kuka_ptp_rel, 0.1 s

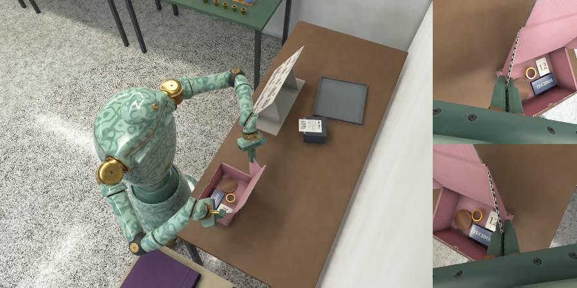R joints 68 35 -42 109 107 -117 63, 543 -135 189, 27 37 -89, 55 -82 -17, 2. L joints 93 51 -75 108 111 -87 51, 546 168 202, 28 -37 -89, -54 -82 17, 2. Torso joints 258. Base. Camera 910 -583 1715, -31 42 -85, 87 49 -7

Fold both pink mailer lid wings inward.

R: PTP_REL {A1 -0.25, A2 -0.06, A3 -1.46, A4 2.84, A5 -3.93, A6 -0.23, A7 4.17}
R: GRIP(0.0)
L: PTP_REL {A1 0.06, A2 0.05, A3 -0.89, A4 3.16, A5 -4.94, A6 0.21, A7 5.96}
L: GRIP(0.6)
